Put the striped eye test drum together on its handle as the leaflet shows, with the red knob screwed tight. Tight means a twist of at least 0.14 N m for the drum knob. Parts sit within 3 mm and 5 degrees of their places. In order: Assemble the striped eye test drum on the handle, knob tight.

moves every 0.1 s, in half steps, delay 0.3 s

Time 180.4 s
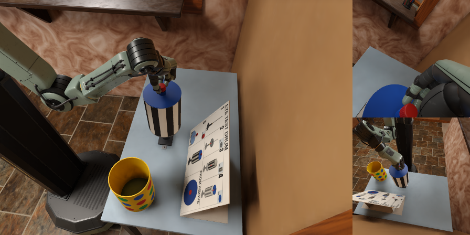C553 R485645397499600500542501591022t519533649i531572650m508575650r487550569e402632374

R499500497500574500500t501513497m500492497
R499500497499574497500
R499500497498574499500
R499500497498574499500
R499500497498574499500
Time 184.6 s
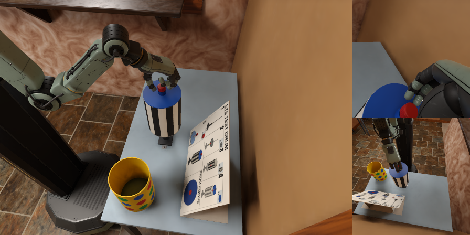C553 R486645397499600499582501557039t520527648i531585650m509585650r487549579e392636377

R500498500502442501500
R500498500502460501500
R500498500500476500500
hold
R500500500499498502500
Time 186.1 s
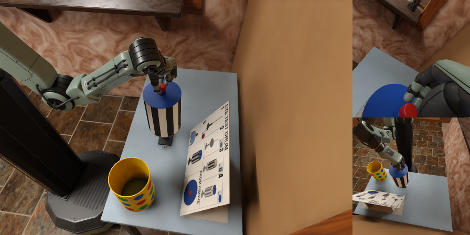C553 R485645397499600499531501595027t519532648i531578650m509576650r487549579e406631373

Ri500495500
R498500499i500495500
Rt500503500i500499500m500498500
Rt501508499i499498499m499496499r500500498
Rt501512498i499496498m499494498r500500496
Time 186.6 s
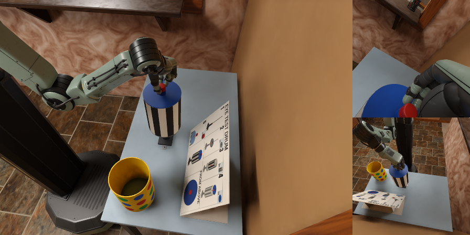C553 R485645398499600499531501595026t519529648i531573650m509576650r487549579e406631373

Rt501508498i499496498m500496498
Rt500508499i499495499m500494498r500500497
Rr500500497
Rr500500497
Rt500508498r500501497
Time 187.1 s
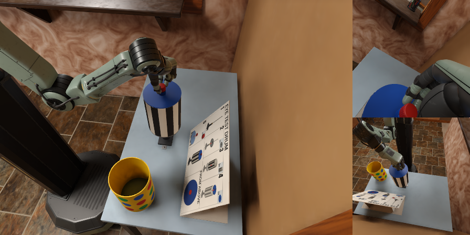C553 R485645397499600499531501595022t520532648i531573650m508575650r487549575e406631373

R501500498500506500500r500501497
R501500498500518500500
R500500500500532500500r500501497
R501500498501546498500t501509498i499494498
R501500498501560498500i499495498r500501498
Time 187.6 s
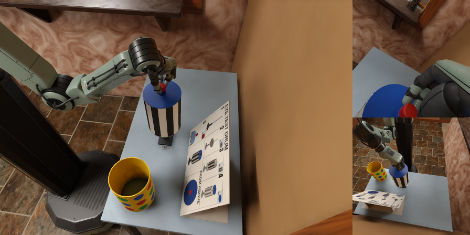C553 R485645397499600499534501594022t519532649i531573650m508574650r487550570e405631374

R501500498500570500500t501510498i499494498m500493498
R499500497500574500500t501511497m500493497
R499500497498574499500t501512497
R499500497498574499500m499492497
R499500497498574499500i499493498
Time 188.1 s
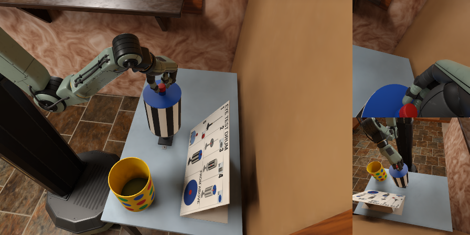C553 R486645397499600501578501563022t519533648i531572650m508574650r487551567e393636377

R499500497498574499500
R497500496498576499500
R497500496500576500500
R497500496499574502500
R496500498497570501500
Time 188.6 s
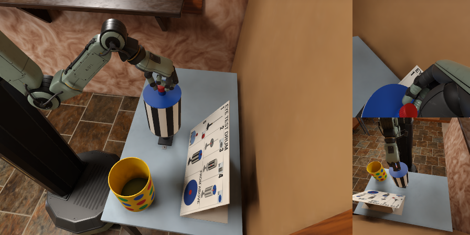C553 R487645397500600501600500496021t519533648i531573650m508574650r487551567e386638383

R496500498497566501500
R496500498499556502500
R496500498499542502500
R496500498499526502500
R496500498499512502500
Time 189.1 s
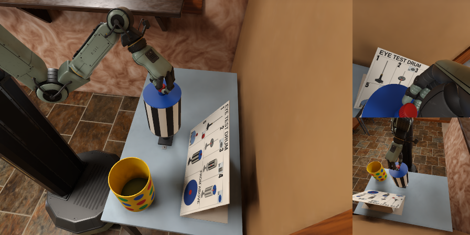C553 R487645396501600501575500434021t519533648i531573650m508574650r487551567e393636389

hold
hold
Rt501506499i499496499m500496499
Rt500501500i500499500m500499500
Rt500499500i500501500m500501500
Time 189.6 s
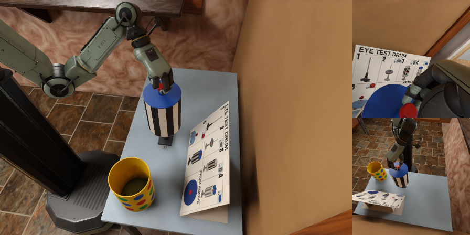C553 R487645396501600500563499422022t520532648i532573650m508574651r487551567e395635391

hold
Rt500499500i500501500m500501500
Rm500501500
Rt499495500i500504500m500504500
Rt500493500i500512499m500510499r500498505
Rt500494500i499512499r500497508
Rt500498500i499506500r500497508
Rt500501500r500499506
Rt500502500r500500504
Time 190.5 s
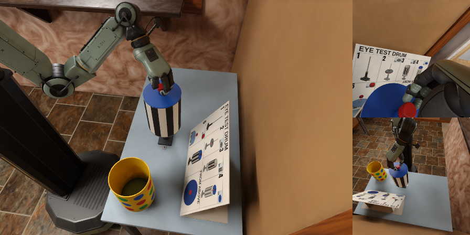C553 R486645396500600500563500422038t519526649i532583650m508582650r487550571e395635391

R500500500500494500500i500499500
R500500500500480500500
R500500500502462501500r500500501
R500500500502440501500
R500500500500426500500
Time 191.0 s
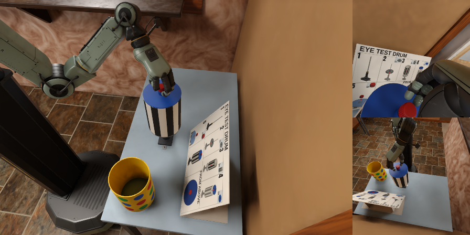C553 R486645396500600500566500425040t519526648i531586650m508585650r487548579e394635390

R500498500501420498500
R499498502501420498500
R499500502501422498500
R502500501503422499500
R502500501502420501500
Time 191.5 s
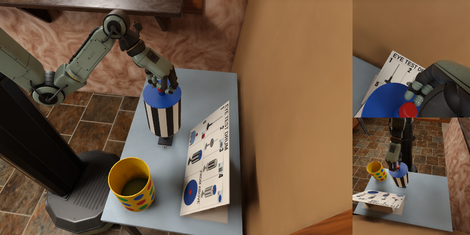C553 R486645396499600500598501479040t519527648i531586650m508586650r487548580e386638383

R500500500502420501500
R500500500502418501500
R500500500502416501500
R499500502502422501500
R499500502502432501500
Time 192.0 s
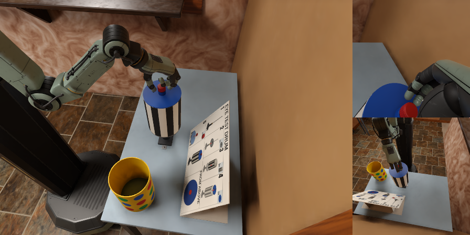C553 R486645397499600499585501553040t519527648i531586650m508586650r487548580e393636377

R500498500502446501500
R500498500502462501500
R500498500502478501500
hold
hold
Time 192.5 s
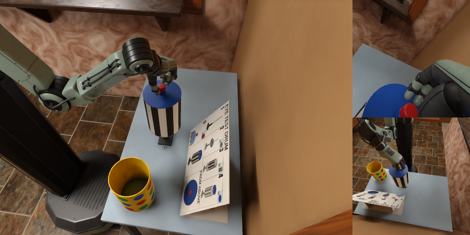C553 R485645397500600500537500593040t519527648i531586650m508586650r487548580e405631374

R500500500499500502500i500498500
Rt500503500i500495500m500497500
Rt500504500i500494500m500495500
Rt500504500i500494499
Rt500504500i500494499m500495500
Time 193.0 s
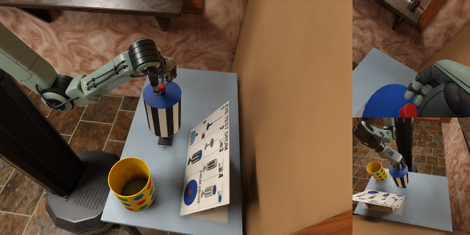C553 R485645397499600500530501595039t519527648i531584650m508585650r487548580e406631373

Rt500504500i500495500m500496500
Rt500499500m500495500
Ri500496500m500495500
Ri500495500m500495500
Ri500497500m500501500
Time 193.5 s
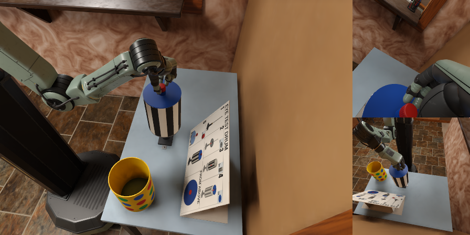C553 R485645397499600500530501595026t520532649i531575650m508578650r487548580e406631373

Rt500506499i499499499m500499499r500501499
Rt501511498i499497498m500496498r500500497
Rr500500496
Rt500506499m500497499
Rt500507499i499496499m500496499r500500497
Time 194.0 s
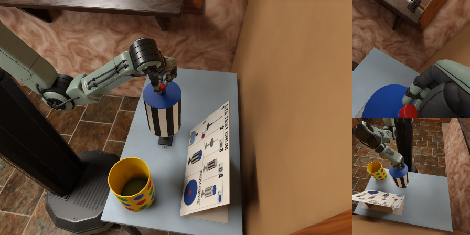C553 R485645398499600500530501595023t519531648i531573650m508575650r487549579e406631373

Rr500500497
Rt500509498i499495499m500495498r500500497
Rr500501497
R500500500500508500500r500501497
R500500500500520500500t501509498r500501497
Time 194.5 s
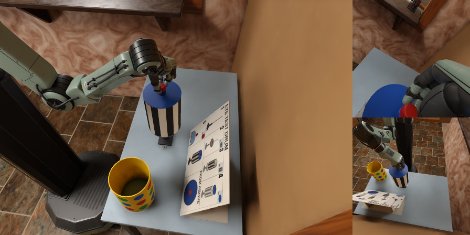C553 R485645397499600500530501595022t519532649i531573650m508574650r487548573e406631373

R500500500500536500500t501510498r500501497
R500500500500550500500i499495498r500501498
R500500500498562499500t501511498i499494498m500494498r500502499
R501500498498570499500t502512497
R499500497501574498500
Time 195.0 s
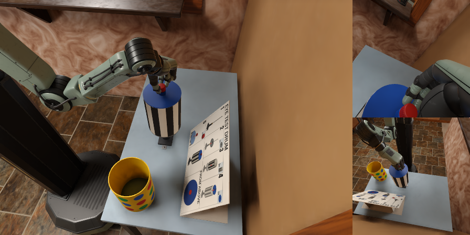C553 R485645398498600500554501584022t519533648i531572650m508575649r487550568e400633375

R499500497499576497500
R499500497498574499500m499493497
R499500497498574499500
R499500497498574499500
R496500498500574500500
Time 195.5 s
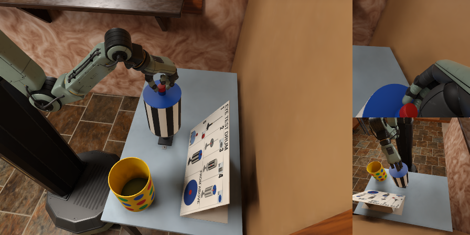C553 R486645397499600501593501536021t519533648i531573650m509575650r487552568e388638379

R496500498499576502500
R499498497499576502500
R496498498497570501500
R496498498497564501500
R496498498499552502500
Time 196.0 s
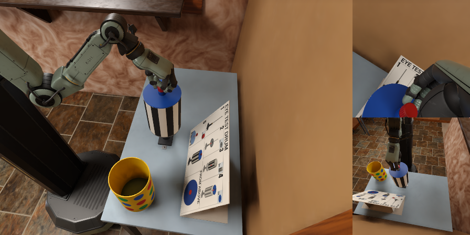C553 R487645397500600501593501464021t520534648i531573650m508575649r487552568e388637386

R496498498500538500500
R496498498500522500500
R496498498499508502500
hold
hold
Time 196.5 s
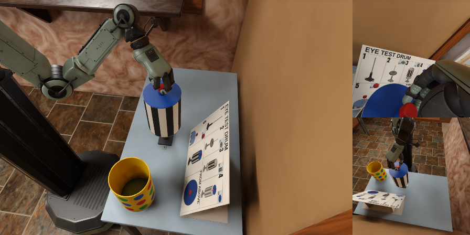C553 R487645396501600501565500424021t520534648i531573650m508574649r487552568e395635391

Rt500507499i499494499m500496499
Rt500502500i500498500m500499500
Rt500499500i500501500m500501500
hold
Ri499501499m500501499
Rt500499500
Rt500497500i500503500m500503500
R500500500t499493500i500509500m500508501r500498504
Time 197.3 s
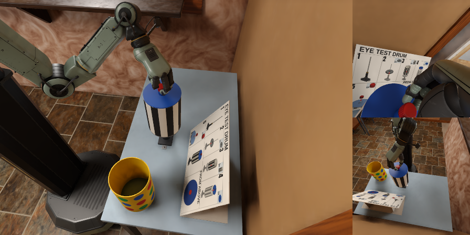C553 R486645396501600500563500423024t520532649i532575650m508576650r487552568e395635391

Ri500511500m500508501r500499506
Rt500497500i499506500m500506500r500499506
Rt500501500r500499506
Ri500499500r500498505
R500500500500498500500r500499504
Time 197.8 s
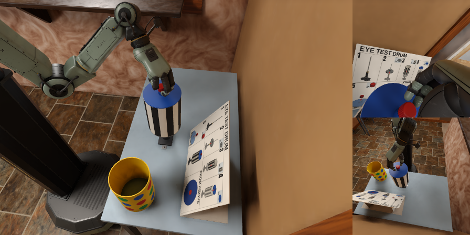C553 R486645396500600500564500423041t520526648i531586650m508585650r487550574e395635391

R500500500500486500500
R500500500500470500500
R500500500500446500500
R500502500502428501500
R500500500502422501500
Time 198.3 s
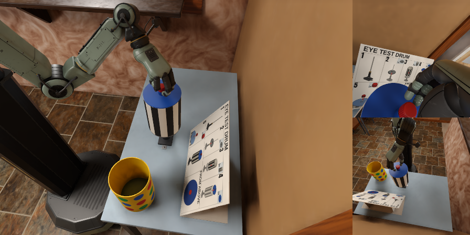C553 R486645396500600500572500431039t520527649i531585650m508586650r487549579e393635390

R500498500501420498500
R500500500501420498500
R499500502503422499500
R499500502503422499500
R502500501502420501500
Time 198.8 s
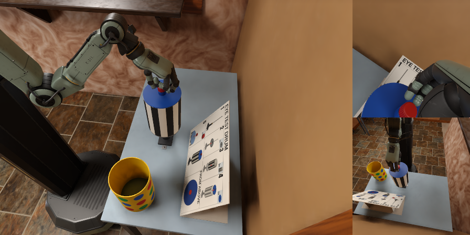C553 R486645397499600500600501497039t520527649i531585650m508586650r487549579e386638382

R503500499502418501500
R500500500502416501500
R500498500502420501500
R500498500502428501500
R500498500502440501500
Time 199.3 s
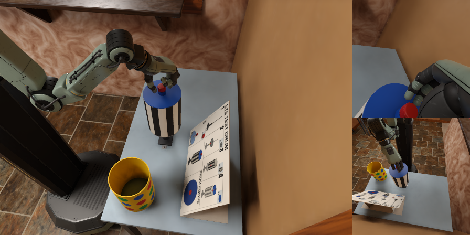C553 R486645397499600499573501568039t520527649i531585650m508586650r487549579e395636376

R498498499502458501500
R499500502500474500500
R499500502499488502500
hold
hold
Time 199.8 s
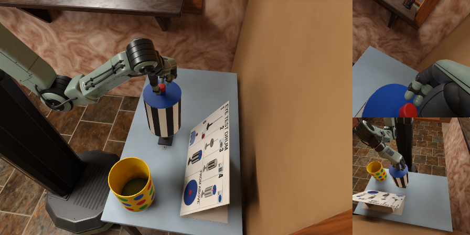C553 R485645397500600500532500595039t520527649i531585650m508586650r487549579e406631373

Rt500502500i500497500m500498500
Rt500504500i500495500m500495500
Rt500504500i500495500
Rt500504500i500495500m500495500
Rt500504500i500495500m500495500
Rt500499500i500495500m500495500
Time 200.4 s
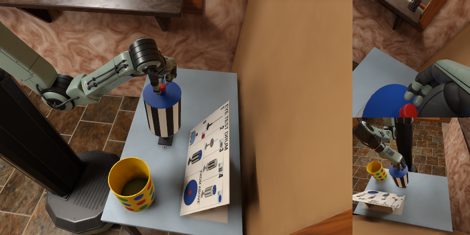C553 R485645398499600499530501595032t520530649i531581650m508581650r487549579e406631373

R500500500i500494500m500495500
Ri500494500m500495500
Ri500494500m500501500
Rt500504499i499498499m500499499
Rt500509498i499497498m500497498r500500498
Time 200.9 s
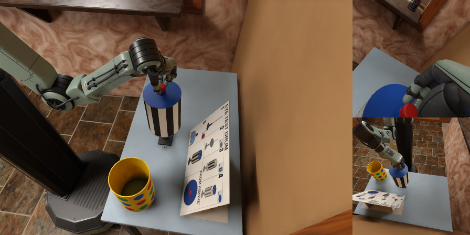C553 R485645398499600499530501595025t520530649i531573650m508575650r487549579e406631373

Rr500500496
Rt500508499m500496499
Ri499495499r500500497
Rr500500497
Rr500500497
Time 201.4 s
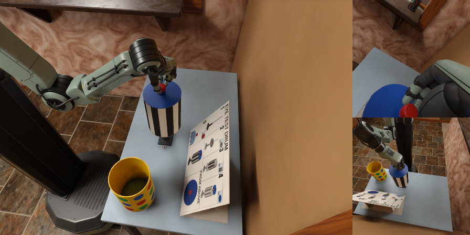C553 R485645398499600499530501595022t520532648i531572650m508575649r487549576e406631373

Rr500501497
R501500498500504500500r500501497
R501500498500516500500
R500500500500532500500r500501497
R501500498501548498500t501509498i499495498m500495498
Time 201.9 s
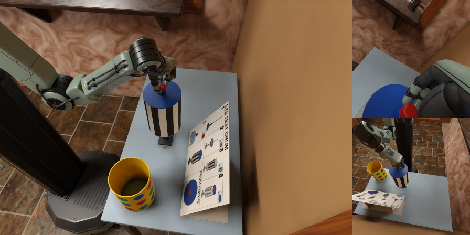C553 R485645398499600499532501595022t520532649i531572650m508575650r487550571e406631373

R501500498501558498500t501508498r500501498
R501500498500568500500t501509498r500501499
R501500498498572499500t501510498i499494498m499494498
R501500498498574499500t502511497
R499500497498576499500
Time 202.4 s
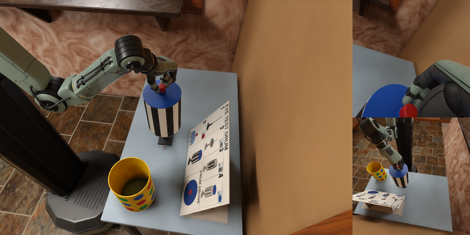C553 R486645398499600501577501564022t519533648i531572650m508575650r487551568e395635376

R499500497500574500500
R499500497500574500500t501510498
R499500497498574499500
R497500496498574499500
R497500496499574502500
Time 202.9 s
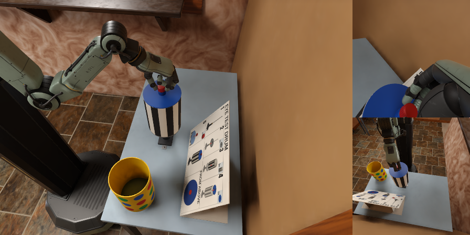C553 R486645397499600501600501504021t520533648i531573650m507575650r487551567e386638381

R497500496499572502500
R497500496497566501500
R496498498497558501500
R496498498499544502500
R496500498499528502500
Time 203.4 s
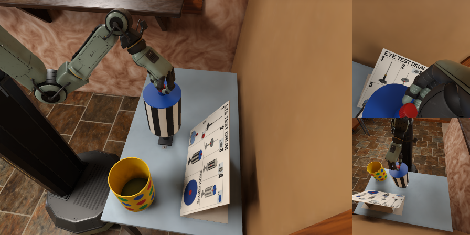C553 R487645396501600501580500440021t521533648i531573650m507574650r487551567e391636388

hold
R496498498502502501500
Rt499509498i498492498
hold
Rt499506499i499495499m500496499
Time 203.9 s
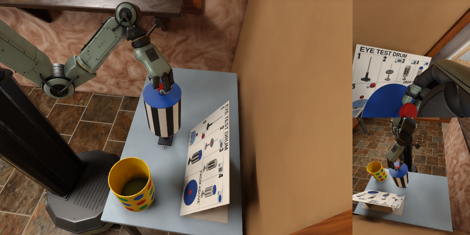C553 R487645396501600501563500422021t521533648i532573650m507574650r487551567e395635391

Rt500501500i500499500m500499500
Rt501500500i500501500m500501500
Rt500499500
Ri500501499m500501499
Rt500499499
Rt500496500i500503500m500504500
Rt499493500i500511499m500509500r500498505
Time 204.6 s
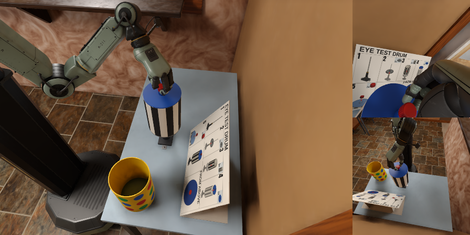C553 R486645396501600501563500422025t521532649i532576651m507576650r487551567e395635391

Ri499511499r500499506
Rt499498500i499506500r500499506
Rt499501500r500499506
Rm501501500r500499506
R500500500500496500500i500499500r500499504
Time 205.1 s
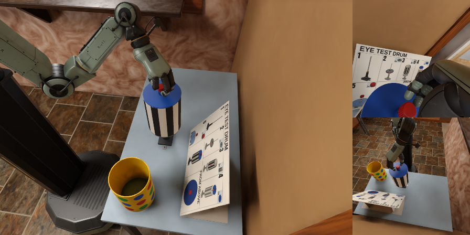C553 R486645396500600501563501423041t520525648i531587649m508585649r487550573e395635391

R500500500500482500500
R500500500500464500500
R500500500500442500500
R500500500500426500500
R500500500501420498500
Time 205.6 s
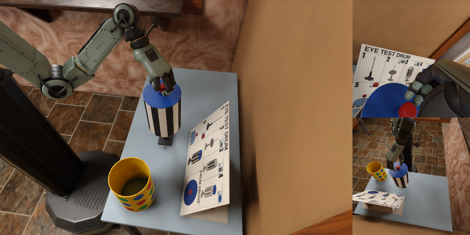C553 R486645396500600501574501433040t519527648i531586650m508586650r487548579e393636389

R500500500501420498500
R500500500501422498500
R502500501503422499500
R500500500502422501500
R500500500500420500500
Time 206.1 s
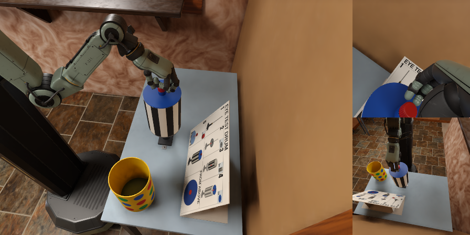C553 R486645397499600500600501500040t519527648i531586650m509586650r487548579e386638382

R500500500502418501500
R500500500502418501500
R502500501502422501500
R500500500502430501500
R500498500502444501500
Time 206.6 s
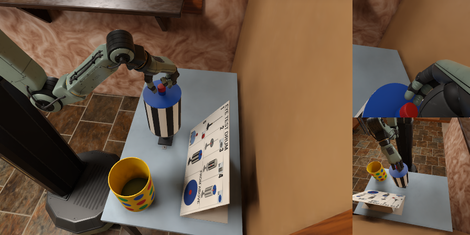C553 R486645397500600499566501575040t519527648i531586650m509586650r487548579e395635376

R500498500501460503500
R500500500499476502500
R497500501500490500500
hold
R500500500
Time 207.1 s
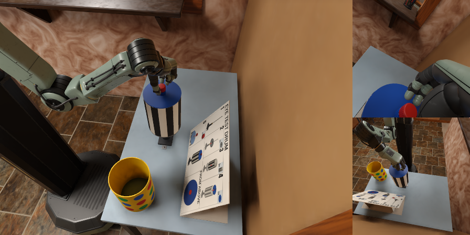C553 R485645397500600499531501595040t519527648i531586650m509586650r487548579e406631373

Rt500503500i500496500m500497500
Rt500504500i500495500m500495500
Rt500504500i500495500
Rt500504500i500495500m500495500
Rt500504500i500495500m500495500
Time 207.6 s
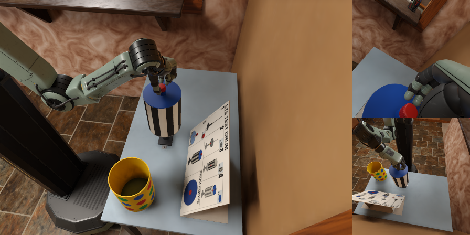C553 R485645397500600500530501595034t520529648i531582650m508583650r487548579e406631373

Rt500499500i500495500m500495500
Rt500498500i500495500m500495500
Ri500495500m500495500
Ri500495500m500501500
Rt500502500i500499500m500499500
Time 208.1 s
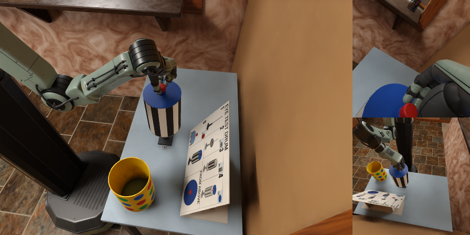C553 R485645397500600500530501595026t519530649i531575650m509576650r487548579e406631373

R499500497t500507499i499498499m499497499r500500499
Rt501511498i499496498m499495498r500500496
Rt501508498
Rt501508498i499495498m500495498r500500496
Rr500500497
Rr500500497
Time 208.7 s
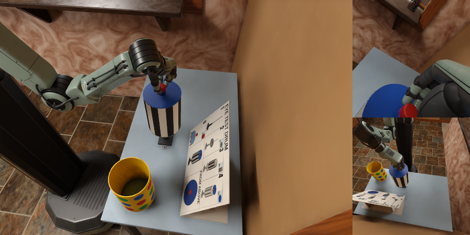C553 R485645398500600500530501595022t520532648i531572650m508574650r487548576e406631373

Rt500508499r500501497
R500498500500508500500
R500498500500520500500r500501497
R501500498500534500500
R501500498500548500500r500501498
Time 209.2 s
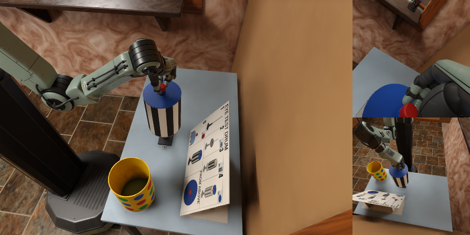C553 R485645398499600500533501594022t519532649i531572650m508574650r487549571e405631374

R501500498500560500500
R499500497500570500500t501509498m500494498r500502499
R499500497500574500500t501511497i499494498
R499500497498574499500m500493497
R499498497498574499500
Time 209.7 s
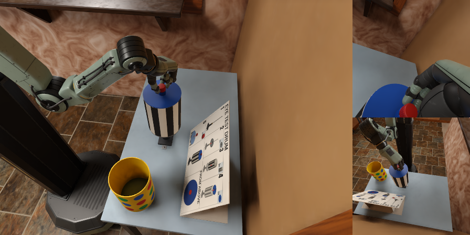C553 R486645398499600500569501573022t519532649i531572650m508574650r487551568e395636376

R499498497498574499500
R497498496498574499500
R496498498498574499500
R496500498498574499500
R496500498500576500500
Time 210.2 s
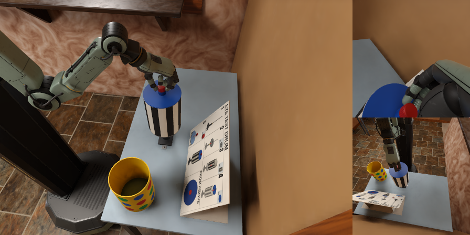C553 R487645397499600501600501509021t519533648i531573650m509575650r487552568e386638381

R496498498499572502500
R496498498499564502500
R496498498499554502500
R496498498499542502500t504508499
R496498498499526502500t505507499i498495499m499494498
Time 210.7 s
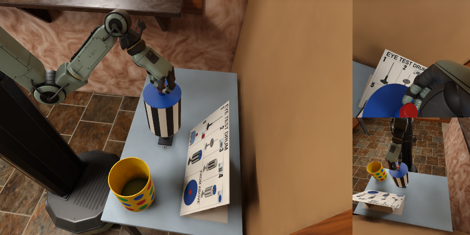C553 R487645396501600502578500438021t517533648i531572650m509574650r487552568e391636388

Rt506508499
R496498500499502502500t506510498i498494499m499493498
Ri499494498m499493497
Ri499493498
Rt503505499i499497499m500496499
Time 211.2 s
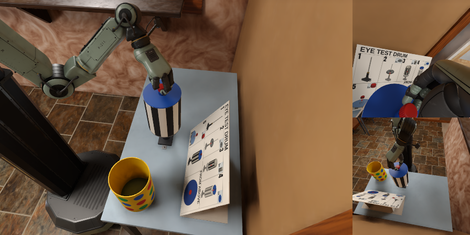C553 R487645396501600501563500423021t517533648i531572650m508574650r487552568e395635391

Rt499500500i499500500m501500500
Rt500499500i499501500m500501500
Ri500501500m500501500
Rt501499500m500501500
Rt500499500i500501500
Rt500495500i499505500m500505500r500500501
Rt501492500i500512499m500509499r500498505
Rt502495500i499513498r500497508
Rt502499500i500506499m500504500r500497508
